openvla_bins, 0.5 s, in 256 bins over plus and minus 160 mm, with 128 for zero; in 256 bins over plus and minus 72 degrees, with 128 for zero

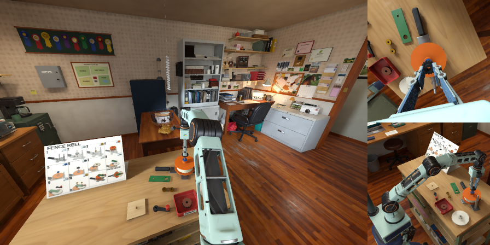R 9 199 844, 0 92 39, 1 -39 92, 25. Camera 683, 0 -92 -39

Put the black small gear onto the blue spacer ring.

129 136 131 128 128 128 25
